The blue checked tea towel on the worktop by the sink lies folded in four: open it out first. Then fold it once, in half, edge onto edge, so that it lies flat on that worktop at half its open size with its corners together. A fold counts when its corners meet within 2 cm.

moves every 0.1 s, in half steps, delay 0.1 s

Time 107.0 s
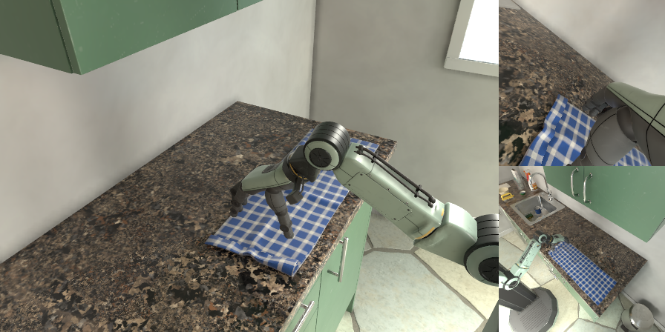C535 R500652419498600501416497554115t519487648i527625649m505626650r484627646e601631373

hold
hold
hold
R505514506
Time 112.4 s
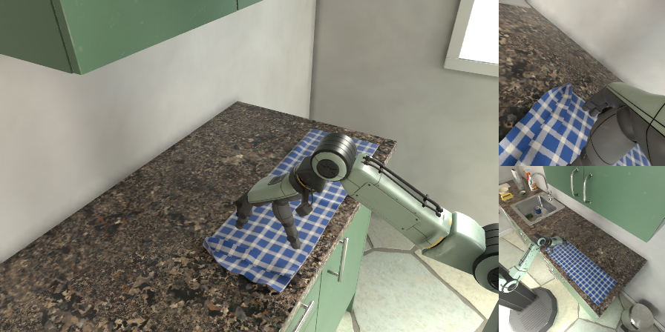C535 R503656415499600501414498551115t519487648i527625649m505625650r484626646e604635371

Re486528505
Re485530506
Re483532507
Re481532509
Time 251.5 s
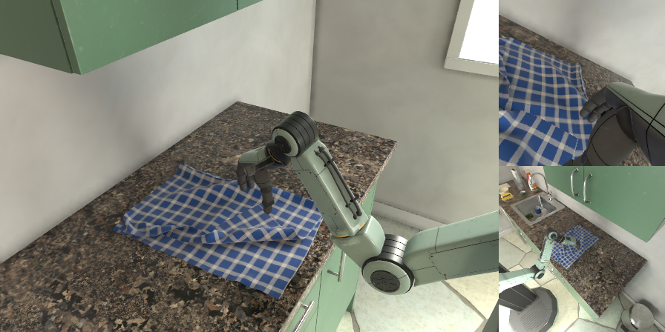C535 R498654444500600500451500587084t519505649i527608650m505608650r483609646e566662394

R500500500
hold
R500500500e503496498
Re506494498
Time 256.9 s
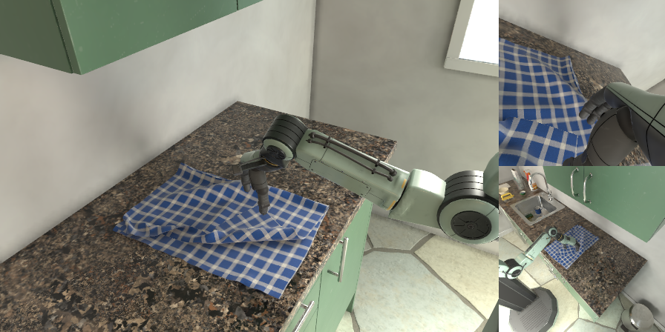C535 R498655444500600499470501595075t520510649i527603650m505603650r484604646e588612380

R500500497499534498500t500506500i500496500m500497500
R499500498499534498500t500496500i500502500m501500500
R498502497499532498500m501500500
R500500497499532498500m500501500
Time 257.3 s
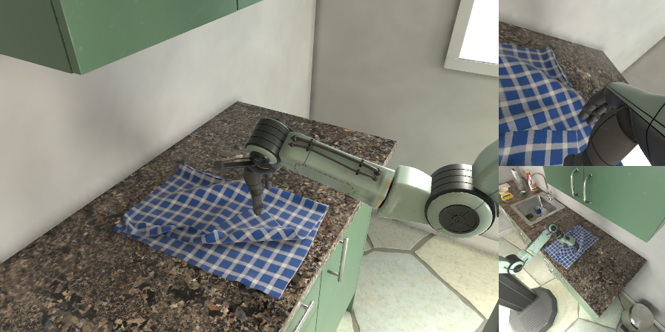C535 R497655443501600498497502600068t520514649i527601650m505601650r484603646e582609380

R500500497499534498500
R500502497499534498500
R500502497498532497500
R500502497498532497500
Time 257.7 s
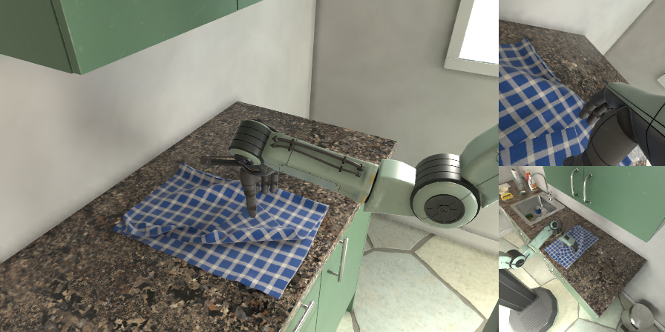C535 R498656442501600497522503597072t520511649i527602650m505602650r484603646e575604382

R499500498499534498500
R499502498499534498500
R499502498499534498500
R502504499499532498500
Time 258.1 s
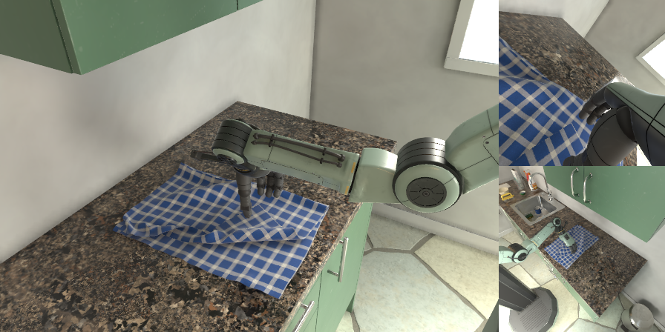C535 R497656442501600495547504588072t520511649i527602650m505602650r484603646e567597384

R500512497499522498500
R500522497499514498500
R500526497
R500524500
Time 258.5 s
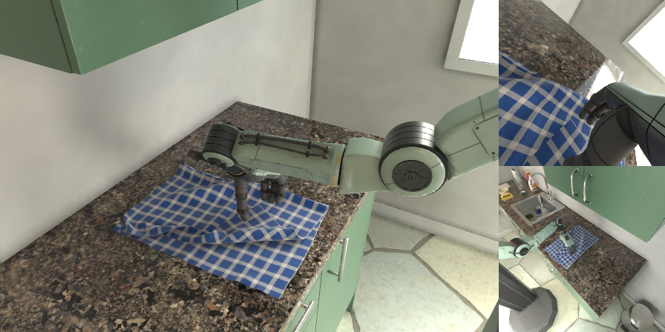C535 R497660441501600494560504580072t520511649i527602650m505602650r484603646e561591386

R500518500
R500512500
hold
hold
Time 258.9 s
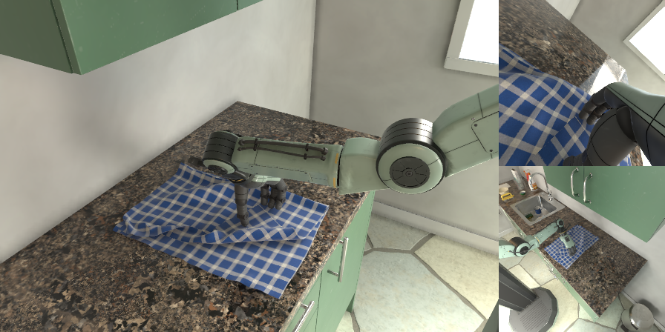C535 R497664441502600494560504580072t520511649i527602650m505602650r484603646e560590387

hold
R502498499504500502500
R502498499508500501500t500501500i500499500m500498500r500499500
R499500496507500500500t500502500m500499500r500497500
R495500494504500499500t500508500i500496500m500498500r500495500
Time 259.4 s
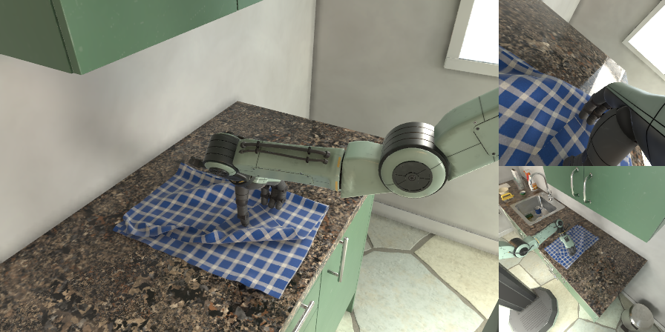C535 R498663442501600498560502580072t520511649i527602650m505602650r484602646e561591385

R495500494t500502500i500498500m500497500r500498500
R496500495502500499500t500504500i500495500m500495500r500496500
R496500495t500502500i500495500m500495500r500496500
R496500495502500499500t500503500m500495500r500495500
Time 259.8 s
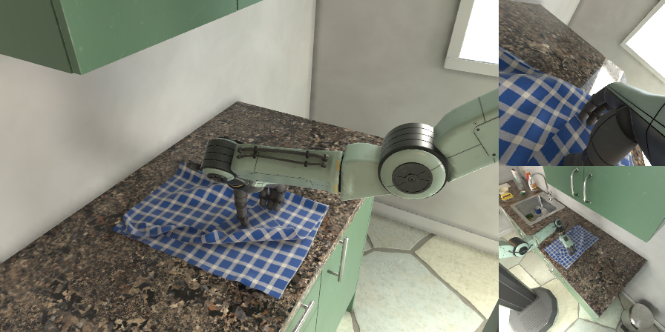C535 R497664440502600500560499580064t520516649i527599650m505598650r484599646e560590384

R496500495t500504500i500495500m500495500r500495500
R496500495i500495500m500495500r500495500
R496500495t500504500i500495500m500495500r500495500
R496500495t500504500i500495500m500495500r500495500
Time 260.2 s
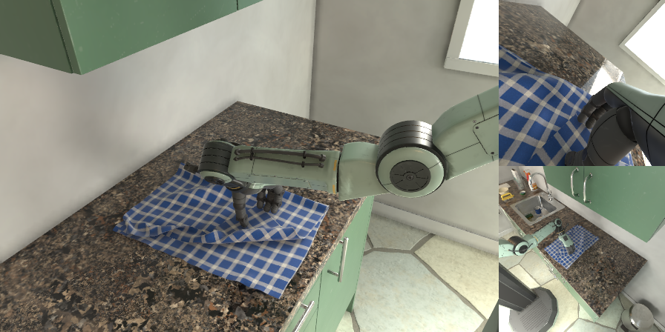C535 R496664439502600501560498580053t520520649i527592650m505592650r484592646e559589384

R496500495t500504500i500495500m500496500r500496500
R498500494t500504500i500495500m500495500r500496500
R498498494502500499500t500505500i500496500m500496500r500496500
R496500495t500505500
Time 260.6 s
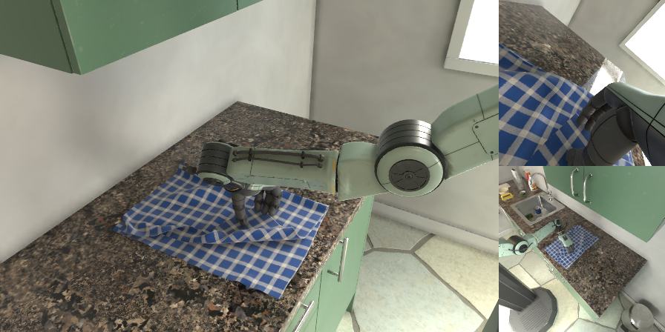C535 R495664438502600501560498580043t520524649i527586650m505586650r484587646e558589384

Rt500511498i500493499m500497499r500495500
R499500498t501520495i500487497m500494498r500493500
Rt500499500i500501500m499500500r500501500
Rm500502501
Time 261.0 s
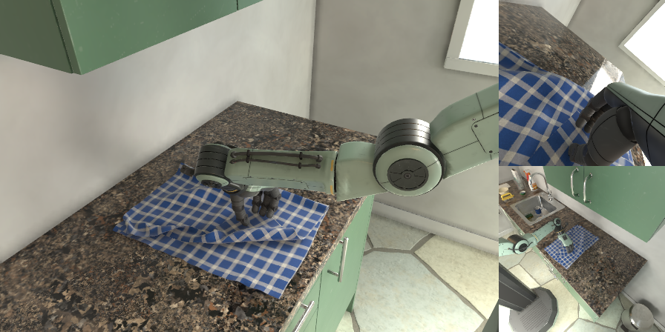C535 R494664438503600501560497580025t520536647i527578649m505581649r484581646e558588383

hold
hold
R500492500
R501486502t500496500i500504500m500504500r500503500
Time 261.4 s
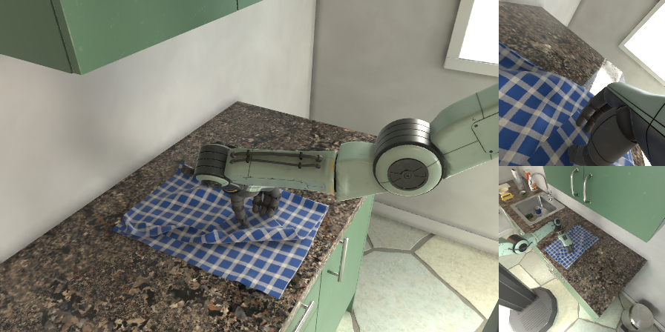C535 R494664438503600501560497580035t520529649i527583650m505583650r484584646e558588383

R505482504497500502500t500493500i500507500m500507500r500507500
R508482507492498506500t500490500i500510500m500510500r500510500
R509486509485496511500t500489500i500511500m500511500r500511500
R510488510482496513500t500488500i500511500m500511500r500511500
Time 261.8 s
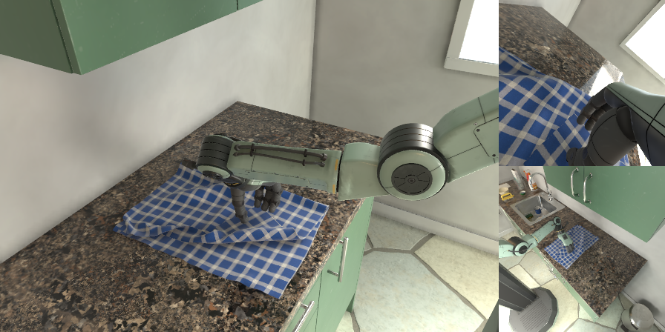C535 R495660438500600498560501580048t520523649i527590650m505590650r484591646e560591384

R511490512479496513500t500488500i500511500m500511500r500511500
R509492513478494514500t500491500i500508500m500508500r500508500
R509494513479494515500m500505500
R509496513481496514500
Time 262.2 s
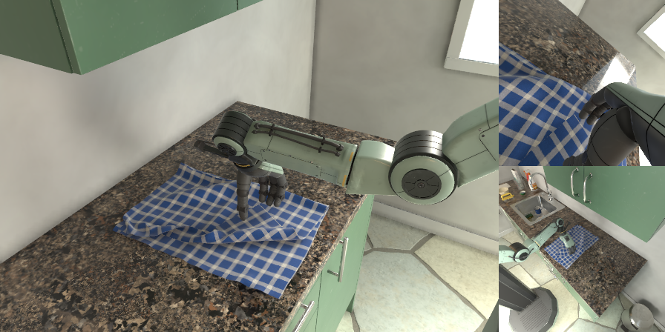C535 R497658440491598483556519581075t519509649i527603650m505603650r484604646e567596387

R509506509487498509500
R506512505492498506500
R504512502
R501508502
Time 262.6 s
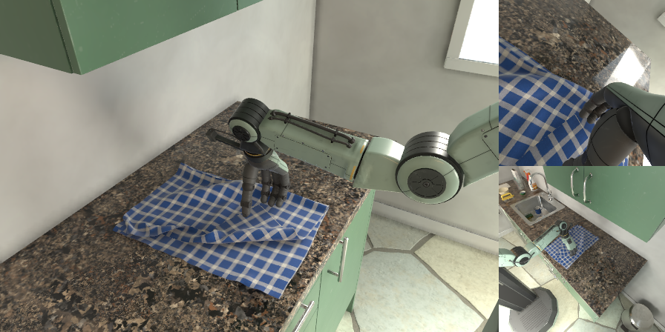C535 R498659441483595472552532579079t519507649i527605650m505605650r484605646e572598390

hold
hold
hold
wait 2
R499502498
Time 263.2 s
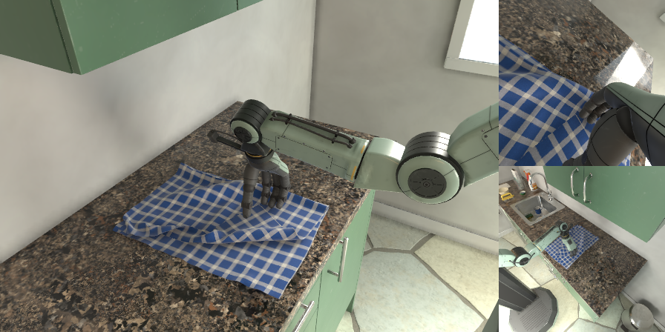C535 R498660442483595472551532579079t519507649i527605650m505605650r484605646e572599391

R499502496
R499502491
R497500485
R495500479
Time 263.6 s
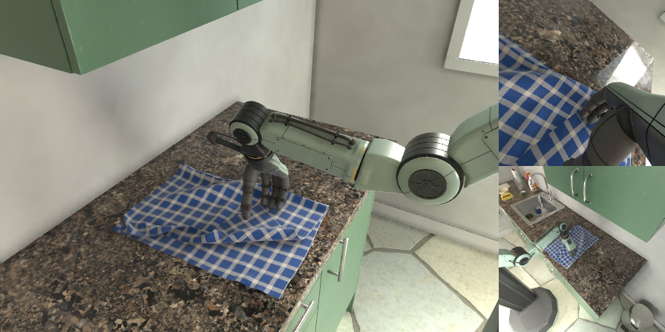C535 R498660440483595472551532579079t519507649i527605650m505605650r484605646e572599390

R494500475
R493500473
R492498471
R494498475
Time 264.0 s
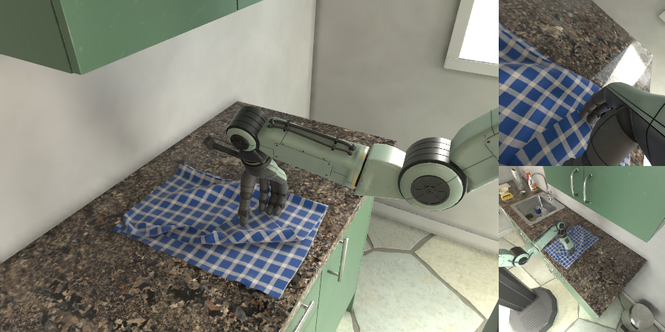C535 R496660435483595472552532579079t519507649i527605650m505605650r484605646e572600388

R496500481
R497500485
R497500490
hold
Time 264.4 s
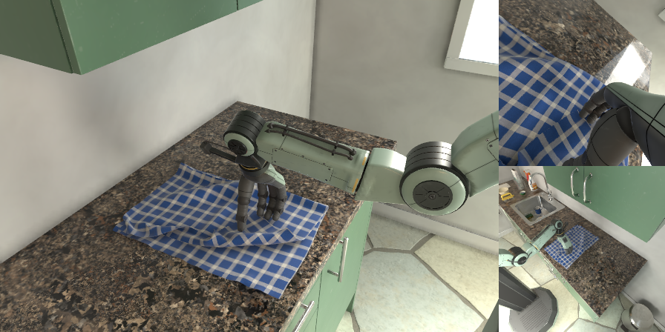C535 R495660431483595472552532579079t519507649i527605650m505605650r484605646e571600385

hold
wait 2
R500502500505500496500t500502500i500498500m500498500r500499500
R500504500511500492500t500505500m500499500r500495500
R500506500513500491500t500502500i500499500m500499500r500499500
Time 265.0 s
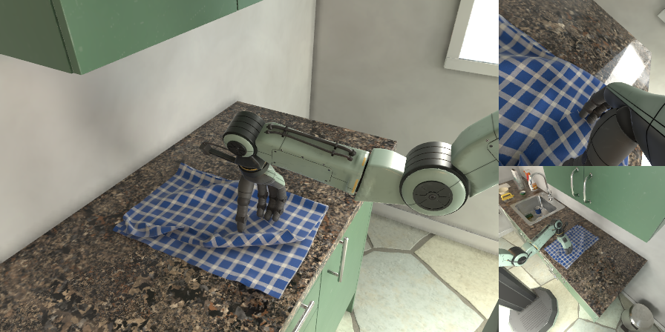C535 R495660431484595474552531580078t519507649i527605650m505605650r484605646e571600385

R499506498514500492500t500504500i500497500m500496500r500497500
R502506499514500492500t500503500i500498500m500499500r500496500
R503506500514500492500t501514499i500492500m500496499
R500506500513500491500t501527497i500485499m500493499r500495500
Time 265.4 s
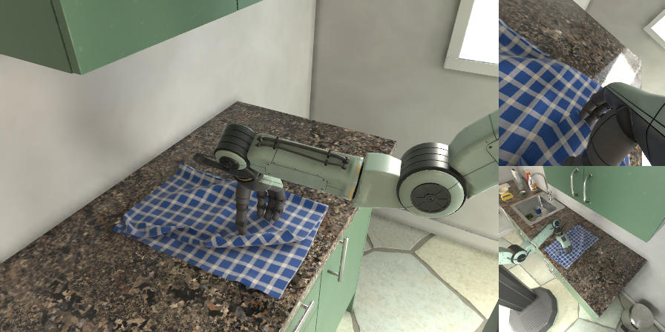C535 R496662431491598484553519582071t520512649i527602650m505602650r484601646e569599382

R500506500513500491500t502534494i500480498m500489498r500496500
R501506502516500491500t502526494i500483497m500488498r500493499
R500504500514500492500t499484503i500505501m500498501r500497499
R499502498508500494500r500499500
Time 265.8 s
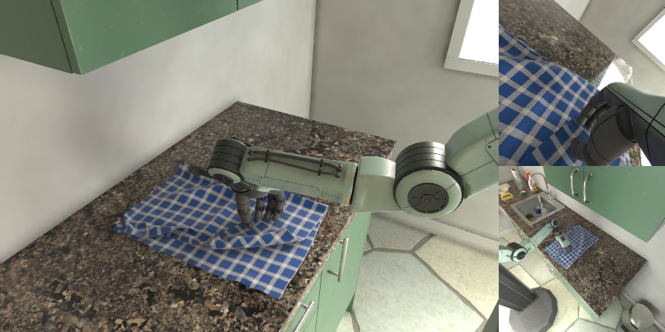C535 R496663432498600494554506584023t522544644i527582648m505591648r484595646e566597380

R500502497t498480504i500507502m500499502r500497500
R499502496t499493500i500501500m500499500r500498500
R498500497t500502500i500498500r500499500
R496498495r500497500
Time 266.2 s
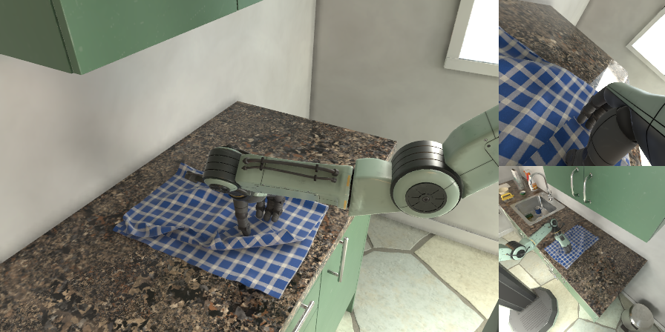C535 R496664431501600498555501584049t520522649i527590650m505590650r484591645e564596379

R496500495t500508500i500497500m500498500r500494500
R496500495t501517497i500491499m500495499
R498498494t502527493i500485497m500491498r500496500
R498500494t503530491i500482496m500489498r500496500
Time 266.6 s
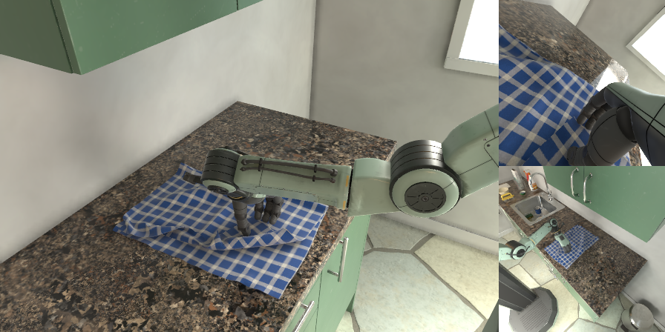C535 R495664430501600498554501584039t520530648i527587650m505589649r484586645e564595379

R496500495i500486496m500490498r500495500
R496498495i500491498m500492499r500494500
R498500497t497476508i500509504m500503503r500499500
Rm500504503r500499500
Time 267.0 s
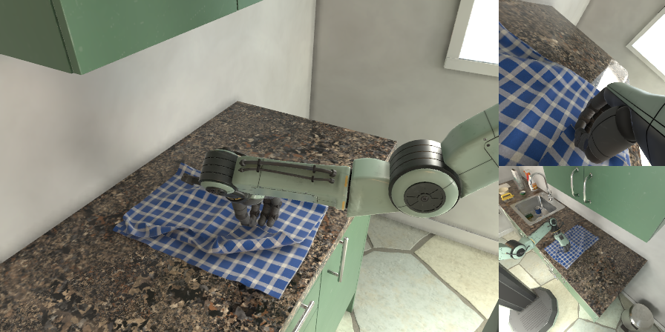C535 R494664429501600498554502584000t522557641i527571646m505577647r484581645e563595379

Rr500501500
hold
hold
R500498497492494503500m500499500
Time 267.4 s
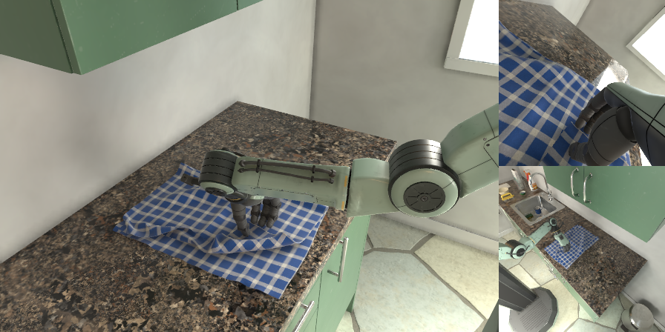C535 R494664429501600498554502584028t519533649i527580650m505580650r484581645e563595379

R502496496485488506500m500501500
R503496498480488510500t500496500i500504500m500504500r500504500
R504496499479488513500t500499500i500501500m500501500r500501500
R503494500479488513500t500496500i500504500m500503500r500504500
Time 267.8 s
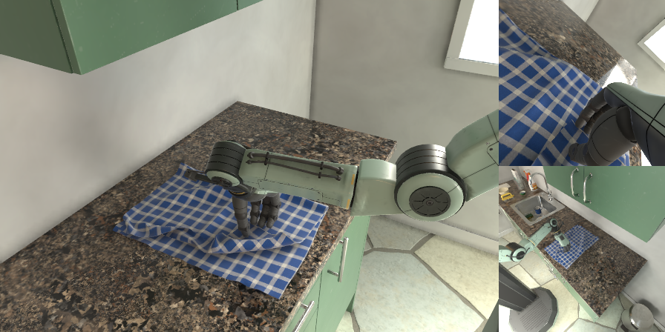C535 R494663428497599488549512587031t519532649i527581650m505581650r484581645e567598380

R502494499478488511500t500499500i500501500m500501500r500501500
R502492499477488509500t500496500i500505500m500504500r500504500
R504494492479488508500t500499500i500500499m500501500r501500500
R504494485488488504500t500496500i500503500m500503500r500503500
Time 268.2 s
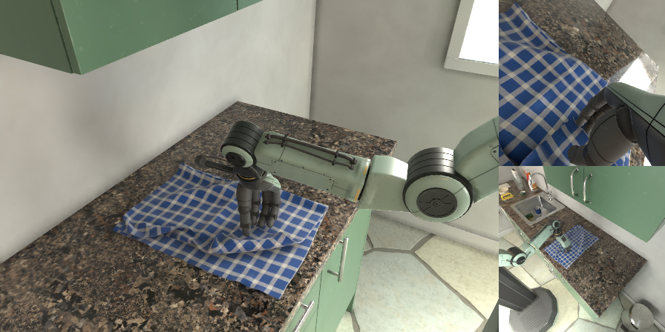C535 R495662427490595471538530587037t519529649i527584650m505584650r484585645e572601383

R502496476497488502500t500499500i501500500m500501500r500501500
R499498471498488501500t501496500i500504500m500504500r500504500
R500498470500488500500t501499500i500501500m500501500r500501500
R500498473500488500500t500496500i500504500m500504500r500504500
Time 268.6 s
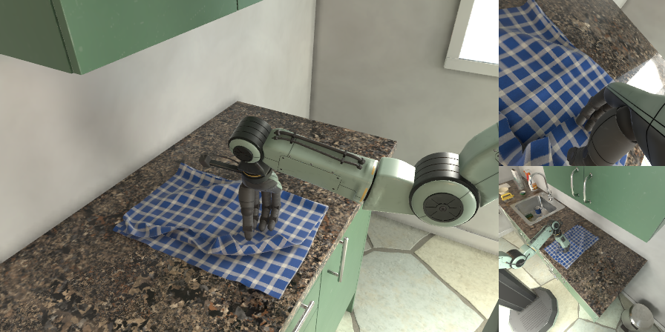C535 R495661422491593465530536588042t519526649i528586650m505587650r484587645e575604382

R501498474500488500500t500499500i500501500m500501500r500501500
R503498473500486500500t500496500i500504500m500504500r500504500
R502498472500486500500t500499500i500501500m500501500r500501500
R502498472500488500500t500496500i500504500m500504500r500504500
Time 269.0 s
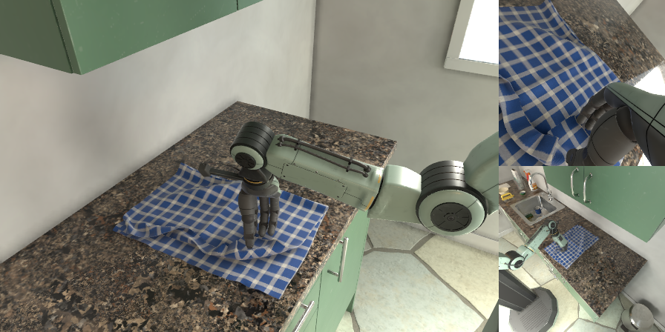C535 R495660416494593465520536591048t519523649i527589650m505590650r484590645e577606378

R503498473499488498500t500499500i500501500m500501500r500501500
R503498473499488498500t500496500i500504500m500504500r500504500
R504496475500488500500t500499500i500501500m500501500r500501500
R503498480500488500500t500496500i500504500m500504500r500504500
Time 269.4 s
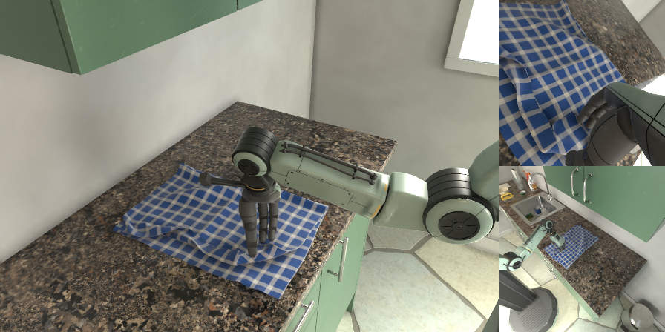C535 R496660410498593464512536593053t519520649i527592650m505593650r484593645e579608376

R502498486498488501500t500493500i500506500m500506500r500506500
R501500492t500490500i500509500m500509500r500509500
R500500497500498500500t500489500i500511500m500510500r500511500
Rt500490500i500510500m500509500r500510500
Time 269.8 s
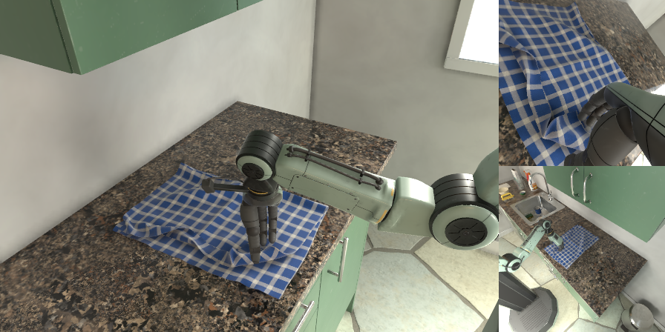C535 R497660407501593464505536593067t519513649i527599650m505600650r484600645e580609374

hold
hold
hold
hold
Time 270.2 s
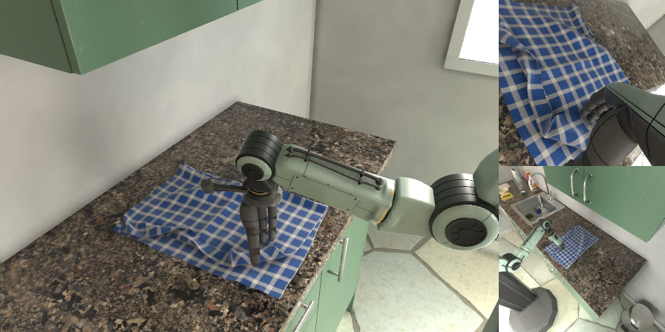C535 R496659407501593464505536593086t519504649i527609650m505608650r484610645e580609374

R500504497510500500500t500503500i500497500m500497500r500497500
R501508494519500499500i500499500m500499500r500494500
R502510493522500499500t501514500i500493500m500496499
R502510496522498499500t500501500i500499500m500498500r500499500
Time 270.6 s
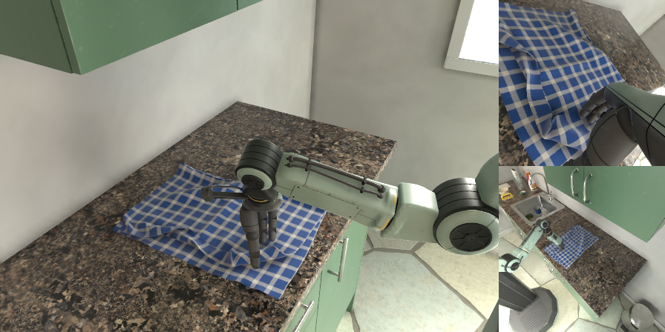C535 R497661406501596473505527596082t519506649i527607650m505607650r484606645e581610372

R502510499523498501500t500502500i500496500m500495500r500498500
R502508499523500501500t500501500m500499500r500495500
R499508498522500499500t501515499i500492500m500496500
R500508500522500499500t500501500i500499500m500498500r500499500
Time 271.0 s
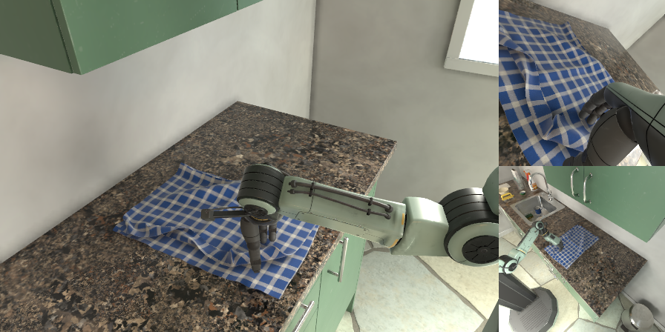C535 R497663407502599490504510599073t519511649i527603650m505603650r484601645e583612368

R500506497t500501500i500497500m500495500r500497500
R502502496504500502500t499499500i500496500m500495500r500495500
Rt500503500m500495500r500495500
R502500499t500504500i500495500m500495500r500495500
